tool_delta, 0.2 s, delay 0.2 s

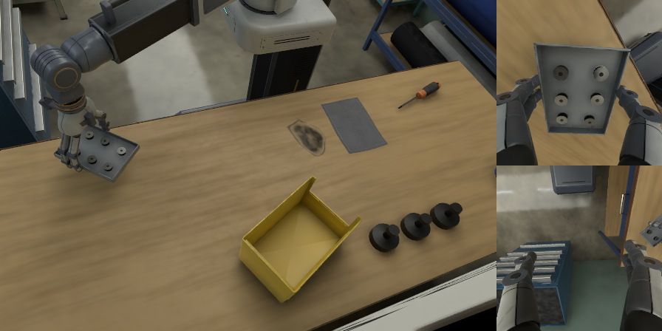R -379 435 873, 0 100 0, 35 0 -94, 126, tips 0 -75 146, 12 74 147, -12 74 147. L -297 728 492, -1 100 0, 37 0 93, 108, tips 0 64 146, 12 -62 147, -12 -62 147. Camera 1659, 10 84 53, 99 -12 0

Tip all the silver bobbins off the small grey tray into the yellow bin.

R500500500500500500500 L424485452500502477485t500461499i500531500m500531500
